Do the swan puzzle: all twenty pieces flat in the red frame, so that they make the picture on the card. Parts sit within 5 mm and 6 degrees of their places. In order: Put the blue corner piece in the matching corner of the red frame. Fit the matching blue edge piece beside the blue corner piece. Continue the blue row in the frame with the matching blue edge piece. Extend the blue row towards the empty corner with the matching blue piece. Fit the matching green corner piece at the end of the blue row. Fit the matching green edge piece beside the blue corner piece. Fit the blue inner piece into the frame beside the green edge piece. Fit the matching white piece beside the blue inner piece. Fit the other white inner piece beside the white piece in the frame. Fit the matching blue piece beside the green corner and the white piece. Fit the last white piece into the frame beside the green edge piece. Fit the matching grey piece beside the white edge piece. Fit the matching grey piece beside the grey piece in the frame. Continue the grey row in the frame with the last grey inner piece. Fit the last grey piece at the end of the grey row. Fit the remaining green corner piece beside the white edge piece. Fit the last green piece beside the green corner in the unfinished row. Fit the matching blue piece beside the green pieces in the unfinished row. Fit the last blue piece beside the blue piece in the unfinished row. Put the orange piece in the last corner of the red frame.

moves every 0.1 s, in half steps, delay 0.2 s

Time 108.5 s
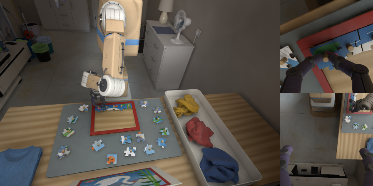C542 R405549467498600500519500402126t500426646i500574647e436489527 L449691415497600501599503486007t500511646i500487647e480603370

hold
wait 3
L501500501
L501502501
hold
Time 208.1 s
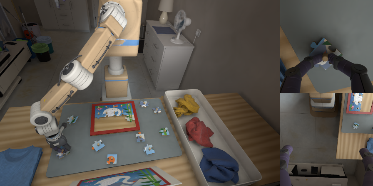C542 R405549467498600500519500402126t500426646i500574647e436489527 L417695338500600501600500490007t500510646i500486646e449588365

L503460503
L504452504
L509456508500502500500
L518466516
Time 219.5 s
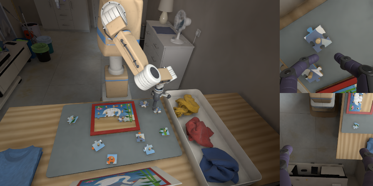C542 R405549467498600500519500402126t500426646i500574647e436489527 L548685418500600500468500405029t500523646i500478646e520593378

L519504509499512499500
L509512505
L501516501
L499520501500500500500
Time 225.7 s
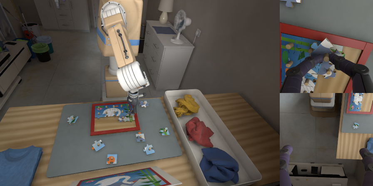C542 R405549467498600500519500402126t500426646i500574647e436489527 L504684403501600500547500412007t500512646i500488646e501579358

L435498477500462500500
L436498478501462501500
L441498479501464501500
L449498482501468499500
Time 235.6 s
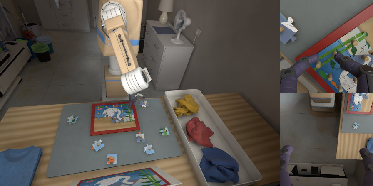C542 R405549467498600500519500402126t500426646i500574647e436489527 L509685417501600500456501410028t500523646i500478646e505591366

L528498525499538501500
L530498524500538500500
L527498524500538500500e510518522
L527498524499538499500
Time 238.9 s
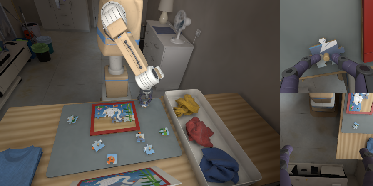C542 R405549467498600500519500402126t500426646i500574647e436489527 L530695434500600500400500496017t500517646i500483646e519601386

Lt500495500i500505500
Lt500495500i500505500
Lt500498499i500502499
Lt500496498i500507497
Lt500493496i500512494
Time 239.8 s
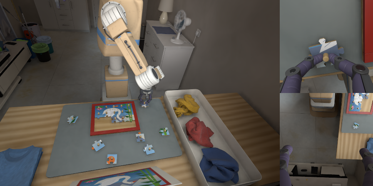C542 R405549467498600500519500402126t500426646i500574647e436489527 L530695434500600500400500496007t500511646i500488646e519601386

L499486501t500492497
L499474501
L501462501
L500458503
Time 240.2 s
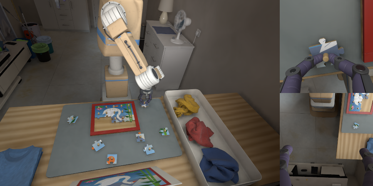C542 R405549467498600500519500402126t500426646i500574647e436489527 L530693434500600500400500496007t500511646i500488646e520600385

L499460501499496501500e517480496
L496470496497492500500
L488482492497484500500e512480492
L481492491500476500500
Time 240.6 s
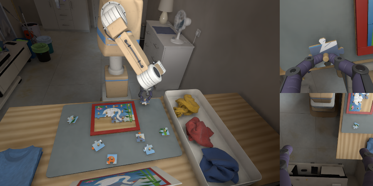C542 R405549467498600500519500402126t500426646i500574647e436489527 L530685433500600500400500494007t500511646i500488646e522596385

L478496488501468501500
L474500484499464501500
L472498483499462501500
L472498483500462500500
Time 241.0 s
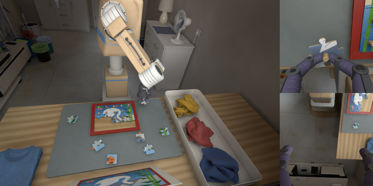C542 R405549467498600500519500402126t500426646i500574647e436489527 L526684431500600500403500475007t500511646i500488646e522594382

L474498484500462500500
L473498482500462500500
L475498483500462500500
L472498483500462500500
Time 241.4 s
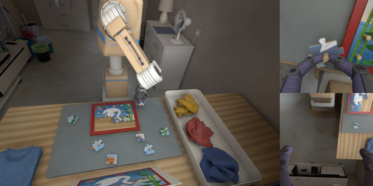C542 R405549467498600500519500402126t500426646i500574647e436489527 L520684427501600499414500449007t500511646i500488646e519592377

L474498484500462500500
L472498483500462500500
L474496484500462500500
L473496482500460500500
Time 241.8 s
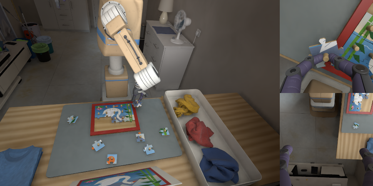C542 R405549467498600500519500402126t500426646i500574647e436489527 L514684424501600499431500427007t500511646i500488646e516591373

L475498483500462500500
L472498483501462501500
L472496483500462500500
L474496484500462500500
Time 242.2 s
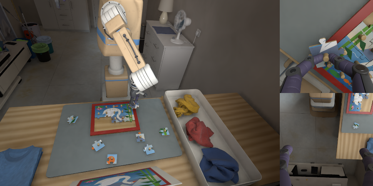C542 R405549467498600500519500402126t500426646i500574647e436489527 L508684420501600500454500411007t500511646i500488646e513588369

L474498484500462500500
L474498484500462500500
L474498484500462500500
L475498483500462500500
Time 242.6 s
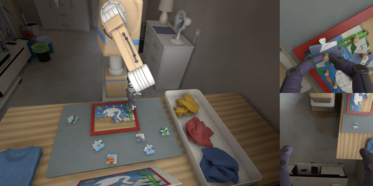C542 R405549467498600500519500402126t500426646i500574647e436489527 L503684416501600500477500403007t500511646i500488646e510587366

L475498483500462500500
L472496483500460500500
L475496486500460500500
L475496486500462500500
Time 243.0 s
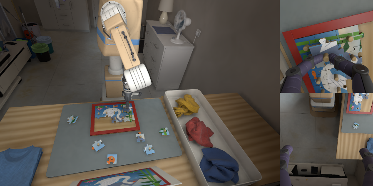C542 R405549467498600500519500402126t500426646i500574647e436489527 L497685412501600500509500400007t500511646i500488646e505583362

L476496484500462500500
L475496483500462500500
L475496483500462500500
L475498483501460501500
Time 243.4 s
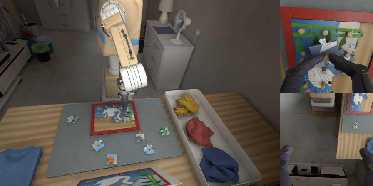C542 R405549467498600500519500402126t500426646i500574647e436489527 L491684409501600500532500405007t500511646i500488646e502581359

L476498484501460501500
L476498484501462499500
L475498483501462499500
L475498480500460500500
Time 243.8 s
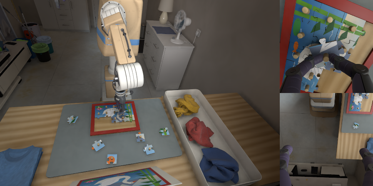C542 R405549467498600500519500402126t500426646i500574647e436489527 L485684405500600501560500420007t500511646i500488646e497578356

L475498483500460500500
L476498484499462499500
L474496484500462500500
L474496484500462500500
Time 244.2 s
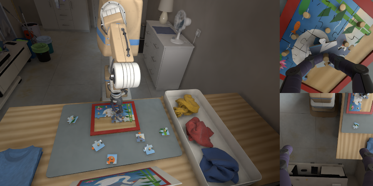C542 R405549467498600500519500402126t500426646i500574647e436489527 L479684401500600501580500440007t500511646i500488646e494577355

L474496484500462500500
L472498483500460500500
L475498483500462500500
L475498483500462500500
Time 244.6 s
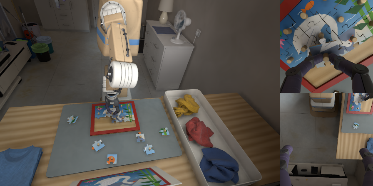C542 R405549467498600500519500402126t500426646i500574647e436489527 L473684397500600501593500464007t500511646i500488646e492576354

L478496486500466500500
L481496488499470499500
L487498494499480499500
L491502498500488500500
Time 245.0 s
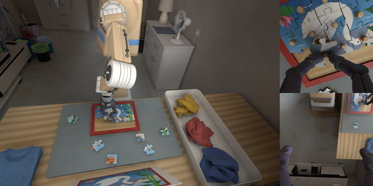C542 R405549467498600500519500402126t500426646i500574647e436489527 L468684393500600501600500490007t500511646i500488646e490576354

L497504500500494500500
L501508501
L501510501
L501510501
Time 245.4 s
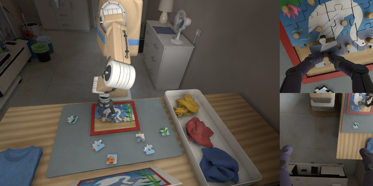C542 R405549467498600500519500402126t500426646i500574647e436489527 L466685392500600501600500499007t500511646i500488646e490577354

L500512503
L503512503
L503510503
L501508501
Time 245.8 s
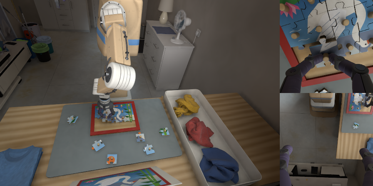C542 R405549467498600500519500402126t500426646i500574647e436489527 L466688392500600501600500499007t500511646i500488646e490579355

L500506503
L502504504
L501500501
hold
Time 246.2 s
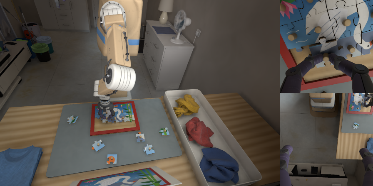C542 R405549467498600500519500402126t500426646i500574647e436489527 L466691392500600501600500498007t500511646i500488646e491581356

hold
hold
L500498503500498500500
L500498503500496500500
L500498503500496500500
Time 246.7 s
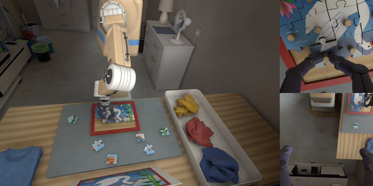C542 R405549467498600500519500402126t500426646i500574647e436489527 L466691392500600501600500499007t500511646i500488646e491581356

hold
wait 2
L503498503
L503500503
L503502503
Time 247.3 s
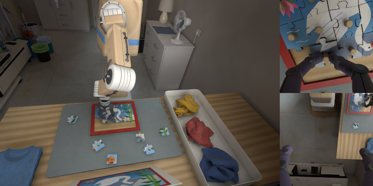C542 R405549467498600500519500402126t500426646i500574647e436489527 L466691392500600501600500501007t500511646i500488646e491581356

hold
L500500503
L500500503
hold
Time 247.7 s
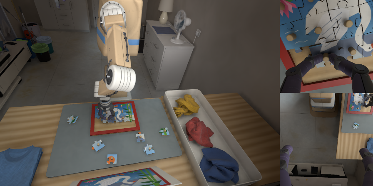C542 R405549467498600500519500402126t500426646i500574647e436489527 L466692392500600501600500501007t500511646i500488646e491582356

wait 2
L501498501
L501500501
L501502501
L503502503
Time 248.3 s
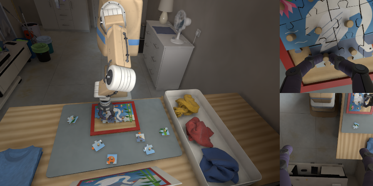C542 R405549467498600500519500402126t500426646i500574647e436489527 L466692392500600501600500501007t500511646i500488646e491582357

hold
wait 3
Lt500496498i500506498
Lt500499500i500501500
Lt500502500i500498500
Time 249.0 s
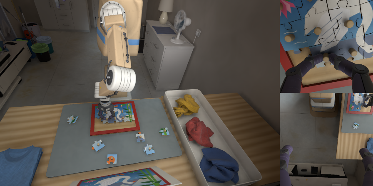C542 R405549467498600500519500402126t500426646i500574647e436489527 L466693392500600501600500501007t500511646i500488646e491582357

Lt500504500i500496500
Lt500511500i500490500
Lt500510500
Lt500506500i500495500
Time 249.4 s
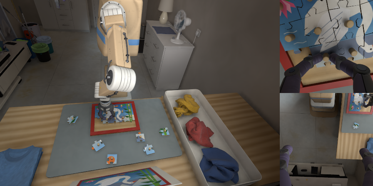C542 R405549467498600500519500402126t500426646i500574647e436489527 L466693392500600501600500501017t500517646i500483646e491582357

hold
hold
L501494501
L501488501
L501480501
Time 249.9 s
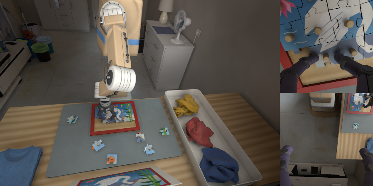C542 R405549467498600500519500402126t500426646i500574647e436489527 L466693392500600501600500501028t500523646i500478647e491582357

L501474501
L501470501
L500470503
L501474501
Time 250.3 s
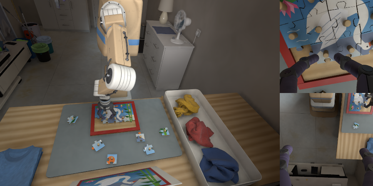C542 R405549467498600500519500402126t500426646i500574647e436489527 L466688392500600501600500501028t500523646i500478647e490579355

L501484501
hold
L500496503
hold
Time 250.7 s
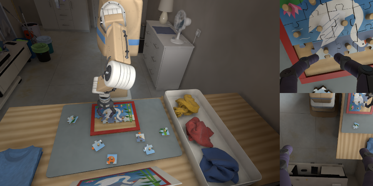C542 R405549467498600500519500402126t500426646i500574647e436489527 L466685392500600501600500501028t500523646i500478647e490576354

hold
L504498501500504500500
L508498500500510500500
L511498497500518500500
L514498496499526501500
L518496495499534501500
